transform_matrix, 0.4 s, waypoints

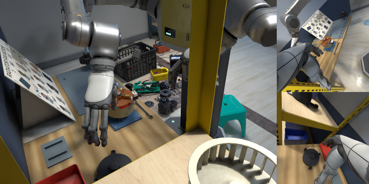R 674 195 142, 0 0 -100, 82 57 0, 104, tips 8 -18 128, 25 120 130, 6 121 131, -11 122 126. L 415 288 186, -1 0 -100, -61 79 0, 104, tips 9 10 133, 26 -112 134, 7 -112 135, -11 -43 71. Base. Camera 906 604 553, -53 -63 -56, -72 69 -8
right matrix: -0.567 0.824 0.003 0.674 0.824 0.567 -0.003 0.195 -0.004 0.000 -1.000 0.142; gripper: 0.104; thumb: 0.008 -0.018 0.128; index: 0.025 0.120 0.130; middle: 0.006 0.121 0.131; ring: -0.011 0.122 0.126
left matrix: -0.789 -0.615 -0.005 0.415 -0.615 0.789 0.002 0.288 0.003 0.004 -1.000 0.186; gripper: 0.104; thumb: 0.009 0.010 0.133; index: 0.026 -0.112 0.134; middle: 0.007 -0.112 0.135; ring: -0.011 -0.043 0.071
base: 0.000 0.000 0.000

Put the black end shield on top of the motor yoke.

right matrix: -0.567 0.824 0.002 0.675 0.824 0.567 -0.003 0.194 -0.004 0.000 -1.000 0.142; thumb: 0.008 -0.019 0.129; index: 0.025 0.121 0.130; middle: 0.006 0.122 0.131
left matrix: -0.789 -0.614 -0.005 0.412 -0.614 0.789 0.001 0.272 0.004 0.003 -1.000 0.187; gripper: 0.103; thumb: 0.008 0.010 0.133; middle: 0.007 -0.113 0.135
base: 0.003 0.016 0.000
